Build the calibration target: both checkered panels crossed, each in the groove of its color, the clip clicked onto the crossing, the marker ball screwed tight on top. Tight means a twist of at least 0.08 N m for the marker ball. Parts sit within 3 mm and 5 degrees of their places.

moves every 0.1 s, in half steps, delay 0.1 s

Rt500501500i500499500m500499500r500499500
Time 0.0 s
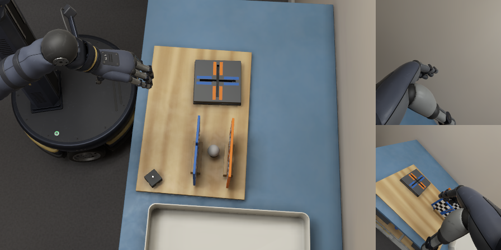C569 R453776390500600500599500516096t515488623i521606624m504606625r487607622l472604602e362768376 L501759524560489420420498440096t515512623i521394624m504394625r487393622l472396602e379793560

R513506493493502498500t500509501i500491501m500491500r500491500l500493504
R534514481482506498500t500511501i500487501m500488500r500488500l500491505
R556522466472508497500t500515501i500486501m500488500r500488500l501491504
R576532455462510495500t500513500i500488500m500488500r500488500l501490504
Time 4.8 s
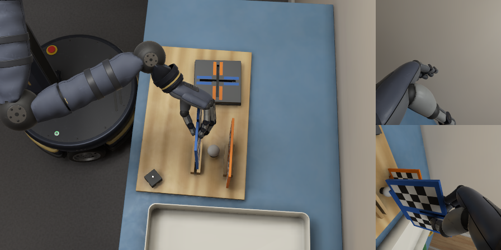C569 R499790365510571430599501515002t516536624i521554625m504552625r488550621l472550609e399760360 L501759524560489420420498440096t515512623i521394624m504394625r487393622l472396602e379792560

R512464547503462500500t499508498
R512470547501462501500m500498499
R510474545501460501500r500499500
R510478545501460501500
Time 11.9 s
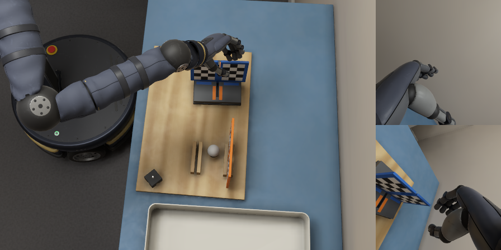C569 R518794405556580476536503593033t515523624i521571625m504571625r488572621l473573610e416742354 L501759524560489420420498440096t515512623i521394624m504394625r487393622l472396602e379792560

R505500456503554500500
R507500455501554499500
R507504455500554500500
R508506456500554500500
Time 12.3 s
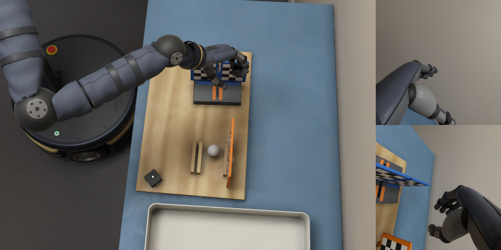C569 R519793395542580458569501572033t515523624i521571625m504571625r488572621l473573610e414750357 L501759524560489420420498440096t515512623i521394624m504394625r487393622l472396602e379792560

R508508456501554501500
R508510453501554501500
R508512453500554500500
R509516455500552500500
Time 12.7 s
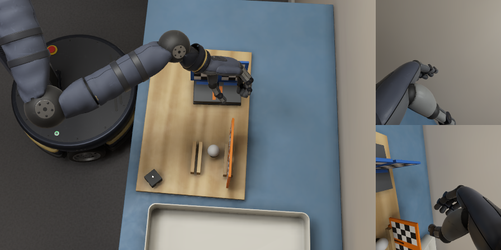C569 R520795384522581446592501539033t515523624i521571625m504571625r488572621l473573610e417760365 L501759525560489420420498440096t515512623i521394624m504394625r487393622l472396602e379792560

R509520455500552500500
R508524456500552500500
R505528465500542500500
R505530476500528500500
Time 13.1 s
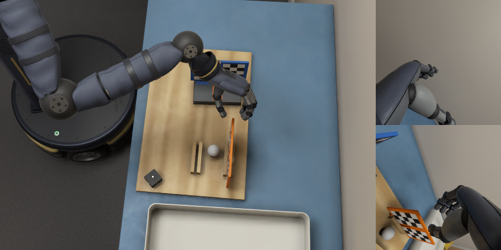C569 R521800374501582442600500502033t515523624i521571625m504571625r488572621l473573610e422767373 L501759524560489420420498440096t515512623i521394624m504394625r487393622l472396602e379792560

R503520489500514500500
hold
hold
R497530494t500504500i500496500m500496500r500496500l500497500
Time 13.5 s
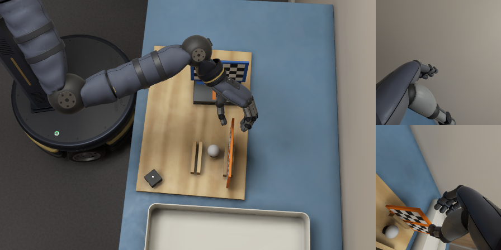C569 R521803372495582442600500492033t515523624i521571625m504571625r488572621l473573610e424768375 L501759524560489420420498440096t515512623i521394624m504394625r487393622l472396602e379792560

R497562486i500495500m500495500r500495500l500496500
R496572484499502501500t500504500m500495500r500495500l500496500
R497562486t500504500i500495500m500495500r500495500l500495500
R499548493i500495500m500495500r500495500l500495500
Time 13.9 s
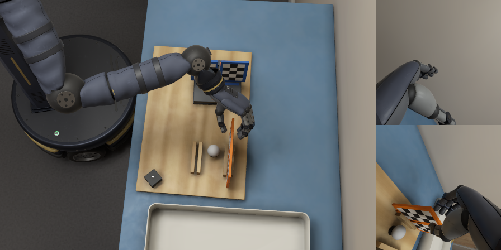C569 R521815369494581442600501491024t515527624i521566625m504566625r488566621l473569610e422771377 L501759524560489420420498440096t515512623i521394624m504394625r487393622l472396602e379792560

R499532496t500503500i500495500m500495500r500495500l500494500
R500514497t500503500i500495500m500495500r500495500l500494500
R499504499t500504500i500495500m500495500r500495500l500494500
Rt500504500i500495500m500495500r500495500l500494500
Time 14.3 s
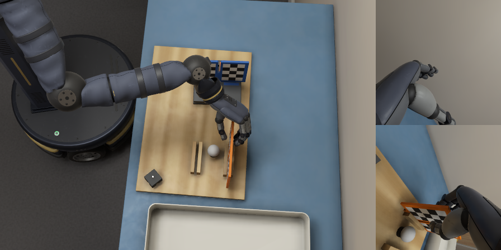C569 R520821368494581442600501491014t515531624i521560625m504560625r488560622l472562610e421772378 L501759525560489420420498440096t515512623i521394624m504394625r487393622l472396602e379792560

Rt500504500i500495500m500495500r500495500l500494500
Rt500504500i500495500m500495500r500495500l500494500
Rt500504500i500494500m500494500r500495500
Rt500501500i500497500m500498500r500495500l500497499
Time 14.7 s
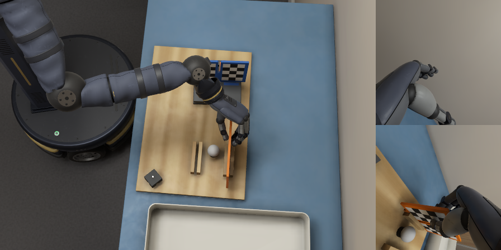C569 R520821368495581442600500491004t515535624i521554626m504554626r488554622l472554610e421772378 L501759524560489420420498440096t515512623i521394624m504394625r487393622l472396602e379792560

Rt500506498i500496498m500499499r500495500l500496499
Rt501513495i500493496m500498497r500498499
R499500499t502519493i500493496m500496497r500497499
R499492499t502518494
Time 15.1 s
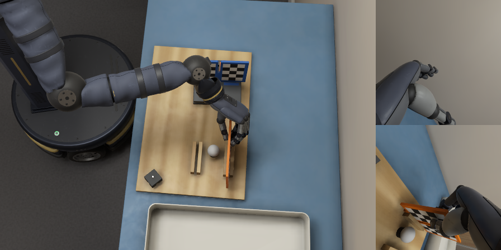C569 R521821368495581442600501492002t515535624i521552626m504553625r487551622l472550609e421772378 L501759524560489420420497440096t515512623i521394624m504394625r487393622l472396602e379792560

R500482500t501518494i499491496m501495499r501497499l501500500
R501468501r501496498
R500456503l501499500
R500448500
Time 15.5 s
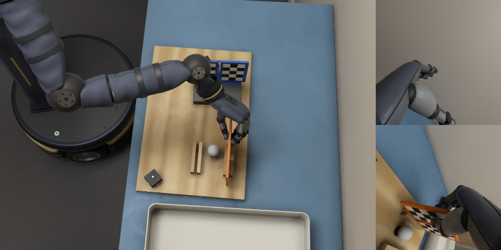C569 R520816368495581442600501492001t516536624i521553625m504552626r487551622l473551609e421771376 L501759524560489420420498440096t515512623i521394624m504394625r487393622l472396602e379792560

R500450500
R500468500500500500500
Ri499488496m500495497
hold
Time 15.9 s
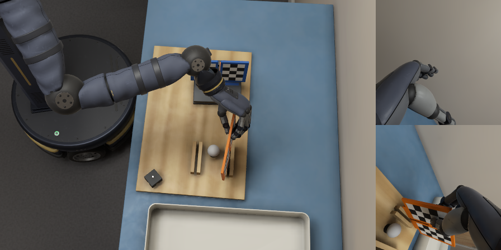C569 R520808368495581442600500492001t516537624i522554626m504552626r487550622l473550609e422769375 L501759524560489420420498440096t515512623i521394624m504394625r487393622l472396602e379792560

hold
R498478513
R497454525499498501500
R496440545496496501500
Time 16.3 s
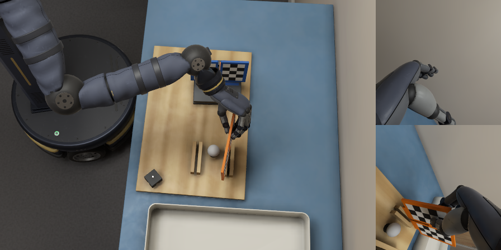C569 R520805370495581442600500492001t517537624i522553626m504552625r487550621l473550609e423768374 L501759524560489420420498440096t515512623i521394624m504394625r487393622l472396602e379792560

R493438565497496503500
R491438578496494504500
R491442580496494504500
R491448583496494504500
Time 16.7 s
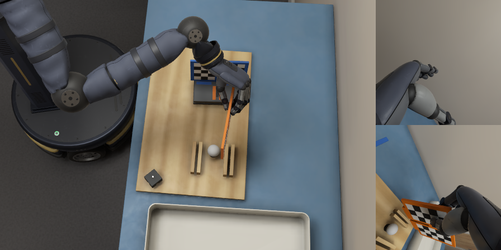C569 R519792384496579439600502496001t516537624i522553626m504552625r487550621l473550609e428769378 L501759524560489420420498440096t515512623i521394624m504394625r487393622l472396602e379792560

R491452583496494504500
R491454586494494503500
R491458589494492503500
R491464592496492504500
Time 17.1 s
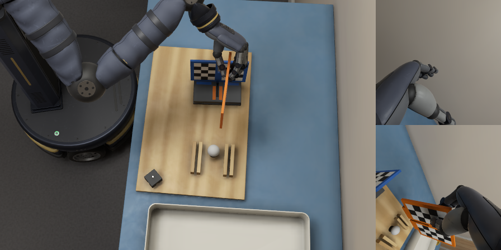C569 R517782402497577437600504501001t517537624i522553626m504552625r487550621l473550609e436770387 L501759524560489420420498440096t515512623i521394624m504394625r487393622l472396602e379792560

R489470593494494506500
R489482593493494504500e541500555
R490496590494492503500t499516494i498487495m500496498
R493516565497494503500
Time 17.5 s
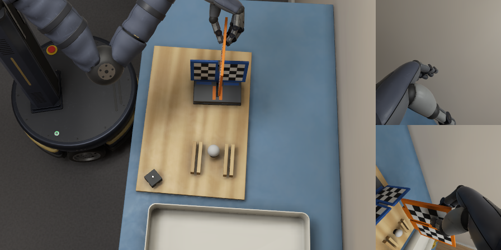C569 R515777422499574433600507506001t516537624i522553626m504552625r487550621l473550609e445771398 L501759525560489420420497440096t515512623i521394624m504394625r487393622l472396602e379792560

R495530535
R498522513
R500508503
hold
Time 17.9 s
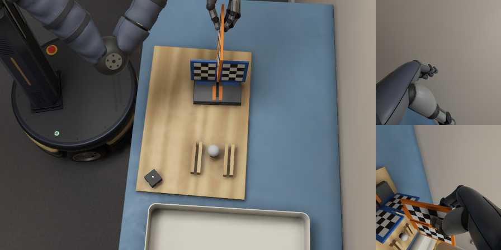C569 R514781429499574433599508508001t516536624i522553626m504552625r487550621l473550609e445772402 L501759524560489420420497440096t515512623i521394624m504394625r487393622l472396602e379792560

hold
R497510500499500496500
R499520499499500493500
R499520499
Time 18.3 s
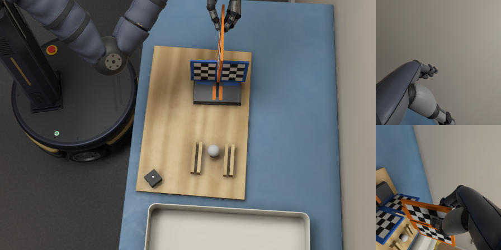C569 R514783429501574432600506508001t516536624i522553626m504552625r487550622l473550609e443774401 L501759525560489420420497440096t515512623i521394624m504394625r487393622l472396602e379792560

R499516499
R500516500
R500522500
R499534501
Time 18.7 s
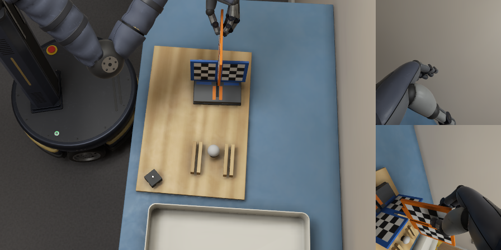C569 R514787429502574432600505508001t516536624i522553626m504552625r487550621l473550609e441775401 L501759524560489420420498440096t515512623i521394624m504394625r487393622l472396602e379792560

R499548501
R500556500
R499556499
R499544501
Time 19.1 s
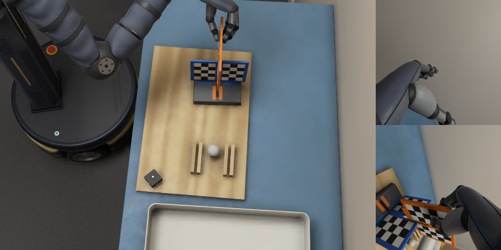C569 R514798428501574432600505508001t516536624i522553626m504552625r487550622l473550609e437778401 L501759524560489420420498440096t515512623i521394624m504394625r487393622l472396602e379792560

R499534501i497487494
R500536500
R500544500
R499550501499500499500t499517494i500488495e492506500
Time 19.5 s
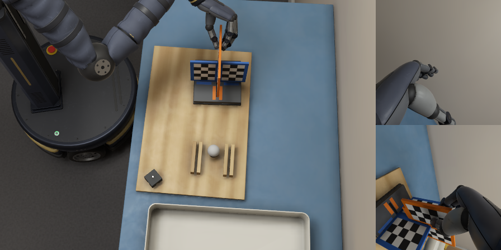C569 R514806429501574432600505508001t516537624i519553626m504552625r487550621l473550609e434779401 L501759525560489420420498440096t515512623i521394624m504394625r487393622l472396602e379792560

R497548503496500498500
R499530501
hold
hold
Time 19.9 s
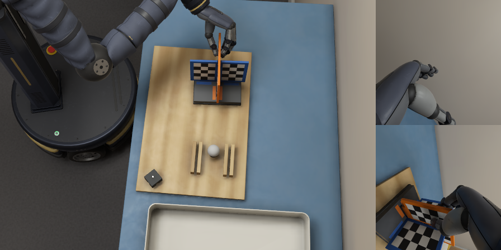C569 R514815429502572431600505508001t515536624i521553626m504552625r487550621l473550609e433780402 L501759524560489420420497440096t515512623i521394624m504394625r487393622l472396602e379793560

hold
hold
R500500503496498501500
R500502506493498504500
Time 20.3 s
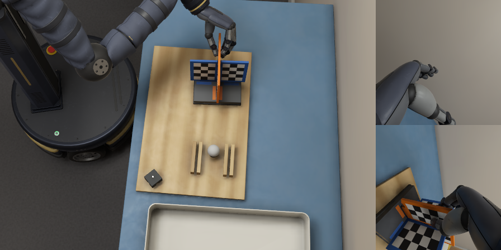C569 R514815429502572431600505508001t515536624i521553626m504552625r487550621l473550609e434780402 L501759524560489420420498440096t515512623i521394624m504394625r487393622l472396602e379793560

R500506506
R500506503
R500506497501500499500
R500506494504500499500
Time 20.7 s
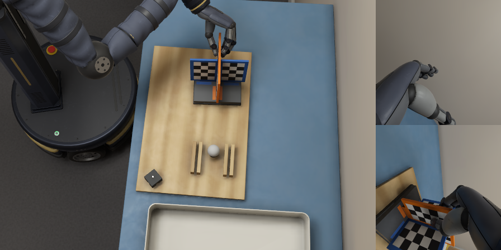C569 R514816430501571429599507508001t515536624i521553626m504552625r487550621l473550609e434780403 L501759525560489420420497440096t515512623i521394624m504394625r487393622l472396602e379793560

R499510496
R499514499
R499510501
hold
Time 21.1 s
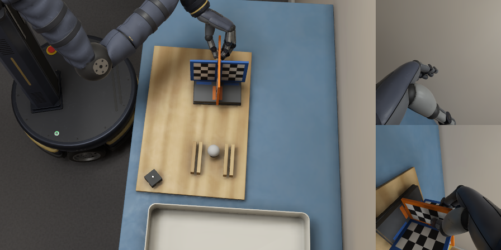C569 R514818429502572430599506508001t515536624i521553626m504552625r487550621l473550609e433781402 L501759524560489420420498440096t515512623i521394624m504394625r487393622l472396602e379793560

hold
hold
R500502500t500513496i499491496m500497499r501498499
Rt500504499i500497499m500499500r500499500
Rt500499500i500501500m500501500r500501500l500501500
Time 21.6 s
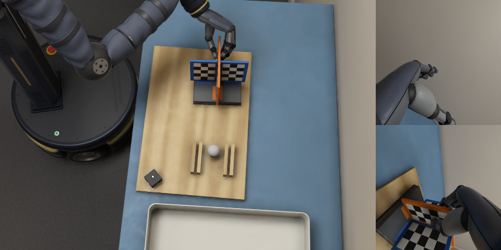C569 R514818429502572430599506509001t515536624i520553626m504552626r488550621l473550609e433781403 L501759524560489420420498440096t515512623i521394624m504394625r487393622l472396602e379793560

Rt500498500i500502500m500502500r500502500l500502500
Rt500497500i500503500m500504500r500504500l500504500
Rt500496500i500504500m500505500r500505500l500505500
Rt500490500i500513500m500512500r500517501l499515500
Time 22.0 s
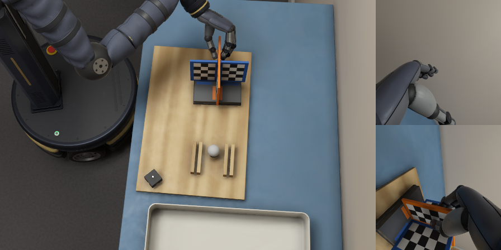C569 R514819429502572430599506509007t515533624i520556626m504555626r487553622l473552609e433781403 L501759524560489420420498440096t515512623i521394624m504394625r487393622l472396602e379793560

Rt500493500m500512500r500514500l499512500
Rt500496500i500508500r500509500
Rr500503499l500507500
Rr500501500
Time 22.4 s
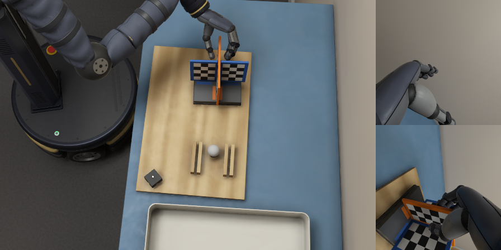C569 R514819429502572430599506509026t515526625i520567626m504567626r487567622l472565609e433781403 L501759525560489420420498440096t515512623i521394624m504394625r487393622l472396602e379793560

hold
Rl500501500
hold
R500494500
R500472500
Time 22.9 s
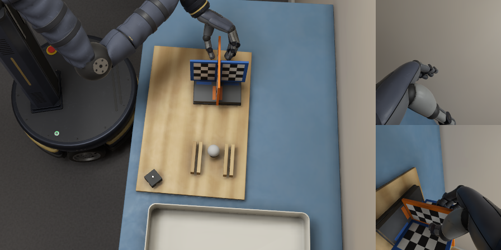C569 R514819429502572430599506509027t515526625i520567626m504568626r487568622l472570609e433781403 L501759525560489420420498440096t515512623i521394624m504394625r487393622l472396602e379793560

R499448499
R496424493
R492412486
R488428476
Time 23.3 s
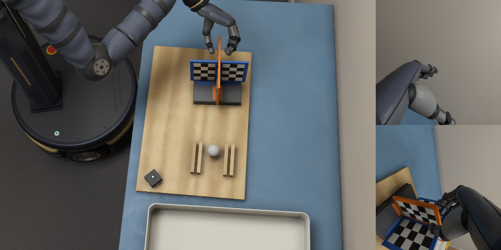C569 R513806428502572430599506509027t515526625i520567626m504568626r487568622l472570609e435778400 L501759525560489420420498440096t515512623i521394624m504394625r487393622l472396602e379793560

R485456473
R489480480
R496494493
hold
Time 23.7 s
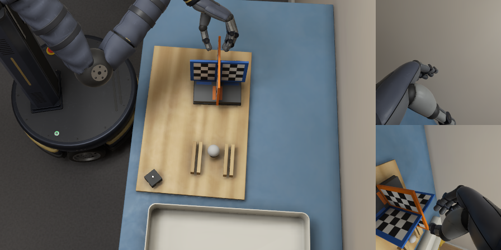C569 R511797423502572430599506509027t515526625i520567626m504568626r487568622l472570609e434777396 L501759524560489420420498440096t515512623i521394624m504394625r487393622l472396602e379793560

hold
hold
hold
Rt500496501i500506501m501496497r500499499
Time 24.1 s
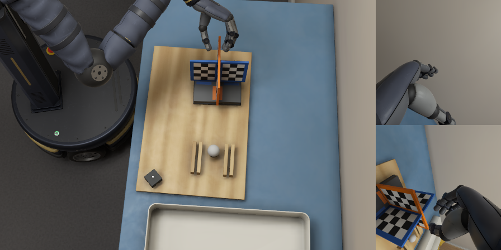C569 R511797424502572430599506509027t515526625i520567626m504568626r487568622l472570609e435777396 L501759525560489420420498440096t515512623i521394624m504394625r487393622l472396602e379793560

Rt500485502i499518502m501483486r501488493l501494499
Rt500472501i496530500m502478469r502476476l504480489
Rt500468498i495530497m502482459r502474457l507471471
Rt500476496i496520496m502493466r502486454l505477457
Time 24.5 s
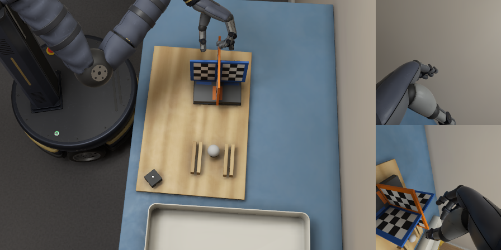C569 R511797424502572430599506509056t515500626i517597627m506545594r489543596l477549597e435777396 L501759525560489420420498440096t515512623i521394624m504394625r487393622l472396602e379793560

Rm500498483r501497472l502490463
Rm500499494r500501489l500498483
Rm500500497r500501497
Rr500500498l500500498
